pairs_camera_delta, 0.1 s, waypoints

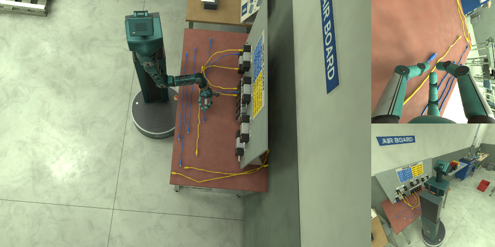R 144 -112 2199, -5 94 34, -86 13 -49, 16, tips 0 -17 152, 14 8 153, -14 8 153. Base. Camera 2122, 3 -30 -95

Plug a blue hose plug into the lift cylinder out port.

position x=-5 y=+13 z=+9 rotation rx=-0.3 ry=+0.9 rz=+2.5 grip=+1 thumb thumb_x=+0 thumb_y=+0 thumb_z=+0 index index_x=-1 index_y=+0 index_z=+0 middle middle_x=+0 middle_y=+0 middle_z=+0 | base forward=+0 left=+0 turn_left=+0.0
